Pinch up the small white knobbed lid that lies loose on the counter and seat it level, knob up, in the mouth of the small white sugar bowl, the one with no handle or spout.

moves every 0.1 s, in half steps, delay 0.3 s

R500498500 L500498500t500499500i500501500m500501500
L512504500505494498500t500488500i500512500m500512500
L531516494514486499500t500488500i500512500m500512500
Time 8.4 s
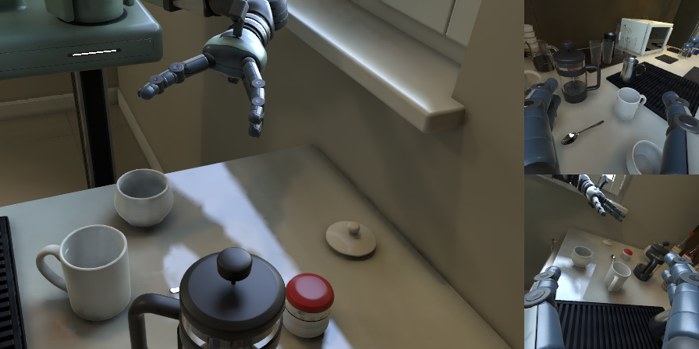C535 R404581377596518519525457413126t500425646i512574647m488574647e344570391 L488580399466523409406495534126t500575645i512426647m488426647e490567471

L549526491524476498500t500490500i500511500m500511500
L559532492531472497500t500493500i500511500m500511500
L564534497534468496500t500494500i500511500m500511500
L564536501534468496500t500494500i500511500m500511500
L563538506534466496500t500494500i500511500m500511500
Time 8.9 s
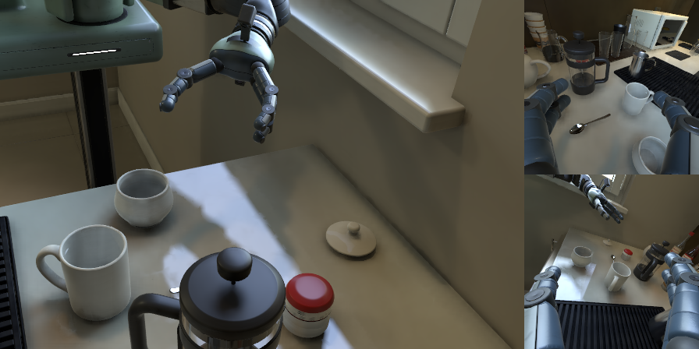C535 R404581377597518519525457413126t500425646i512574647m488574647e344569391 L493584398474532409403493525106t500562646i512440647m488440647e490566471

L564540508534466496500t500493500i500511500m500511500
L562542512534466496500t500492500i500511500m500511500
L561542514534468496500t500491500i500512500m500512500
L560542515534468496500t500491500i500512500m500512500
L560542515534468496500t500491500i500506500m500506500
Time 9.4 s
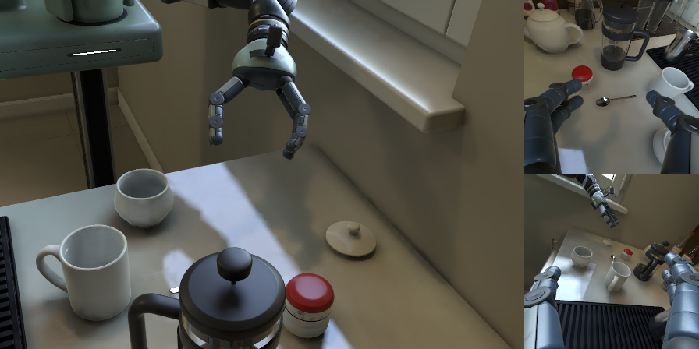C535 R404581377597518519525457413126t500425646i512574647m488574647e344569391 L506592399494553415400492502081t500553646i512455647m488455647e491562467

L559542517534466496500t500491500i500506500m500506500
L559544517534466496500t500489500
L559544517534466496500t500496499i500501499m500501499
L560546515534468496500t500492498i500508498m500508498
L559546510534468496500t500495500i500501500m500501500
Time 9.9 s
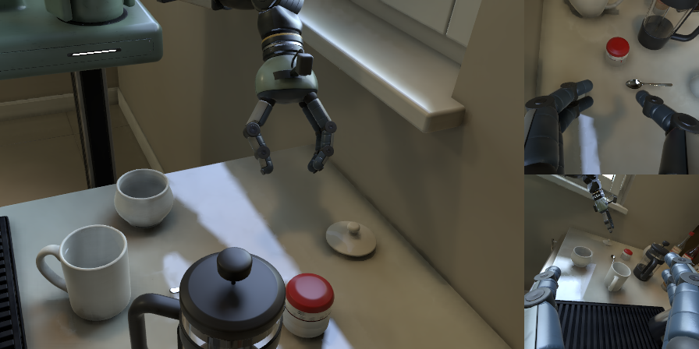C535 R404581377597518519525457413126t500425646i512574647m488574647e344569391 L521603403516574434403498474052t500538646i512470647m488470647e493560461

L559548506534468496500t500492499i500505499m500505499
L556544499532470495500t500500501i500498501m500498501
L551540492530472496500t500500501
L536528488523480497500
L520514493513488498500
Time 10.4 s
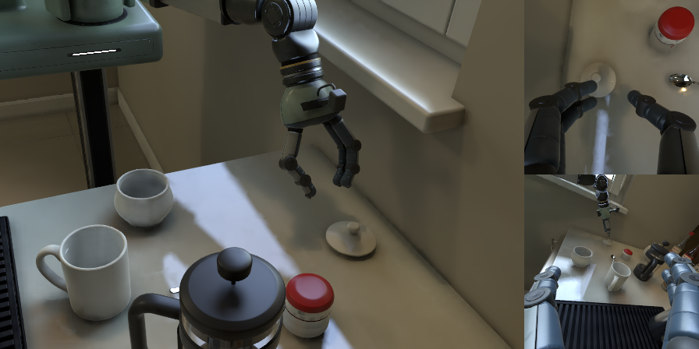C535 R404581377597518519525457413126t500425646i512574647m488574647e344569391 L534614406530586460412509453036t500528645i512475646m488475646e498562450

L508504498
hold
hold
L501500498t500499500i500501500m500501500
L508508491
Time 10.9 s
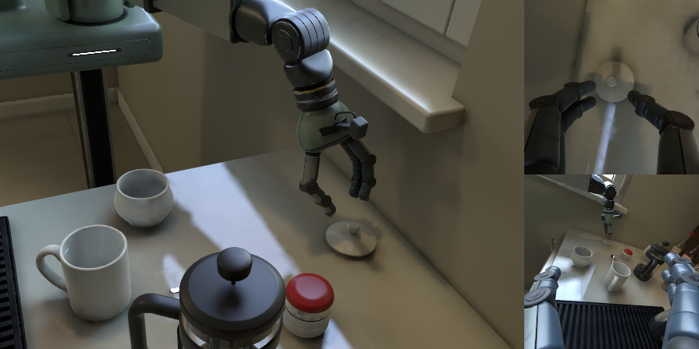C535 R404581377597518519525457413126t500425646i512574647m488574647e344569391 L540618405535590474418517445039t500529646i512473647m488473647e502564439

L516520484
L521530480
L519536483
L513534489
L507530495t500498499i500501500m500501500
L504524497t500495498i500503499m500503499
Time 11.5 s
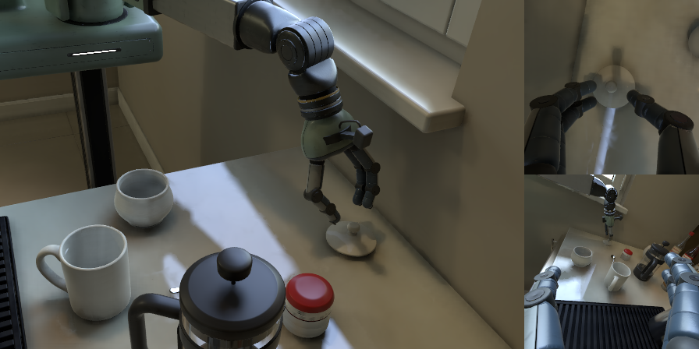C535 R404581377597518519525457413126t500425646i512574647m488574647e344569391 L542621403535590475418517445038t500528646i512473647m488473647e504567437

L501518498t500497500i500503500m500503500
L500512500t500496499i500503499m500503499
Lt500493499i500506499m500506499
Lt500500501i500501500m500501500
Lt500497501i500503501m500503501
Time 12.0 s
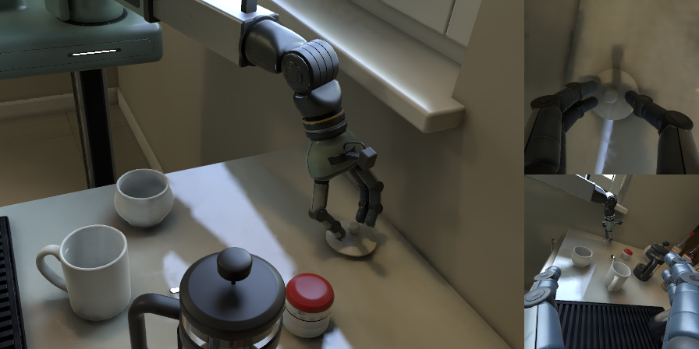C535 R404581377597518519525457413126t500425646i512574647m488574647e344569391 L544628401535590475418517445032t500525645i512476646m488476646e506572435

Lt500497501i500503501m500503501
Lt500495500i500504500m500504500
Lt500495500i500505500m500505500
Lt500495500i500505500m500505500
Lt500494500i500500499m500505500
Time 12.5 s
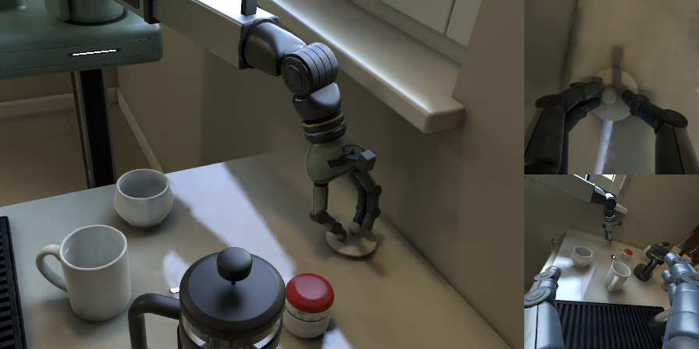C535 R404581377597518519525457413126t500425646i512574647m488574647e344569391 L544629401535590474418517445023t500520646i512480647m488480647e506573435

L500500500t500494499i500499499m500501499
Lt500494499
Lt500494499
Lt500494500
Lt500498499i500503499m500504499
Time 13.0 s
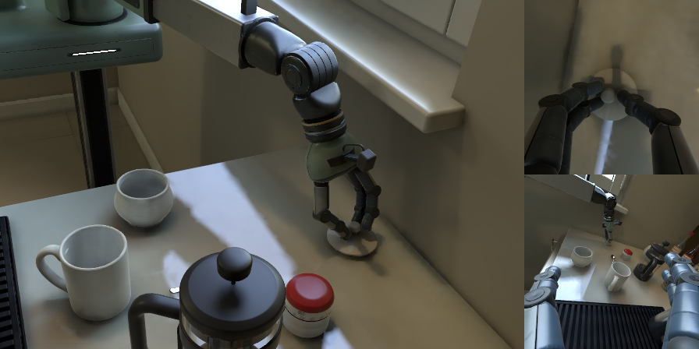C535 R404581377597518519525457413126t500425646i512574647m488574647e344569391 L544628401535590474418516445015t500514646i512481647m488482647e506573435

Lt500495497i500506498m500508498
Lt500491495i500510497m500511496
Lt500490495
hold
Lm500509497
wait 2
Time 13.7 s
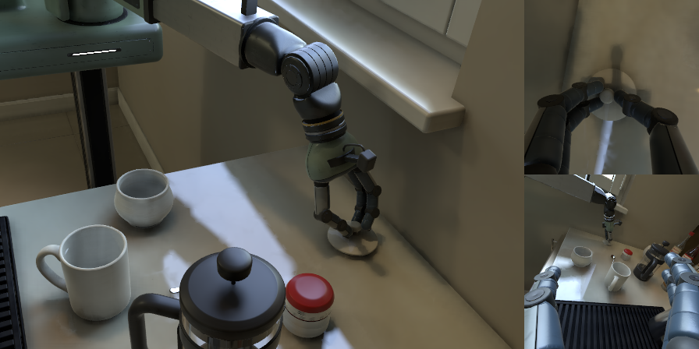C535 R404581377597518519525457413126t500425646i512574647m488574647e344569391 L544629401535590474418516445011t500511645i512482646m488483646e506573435

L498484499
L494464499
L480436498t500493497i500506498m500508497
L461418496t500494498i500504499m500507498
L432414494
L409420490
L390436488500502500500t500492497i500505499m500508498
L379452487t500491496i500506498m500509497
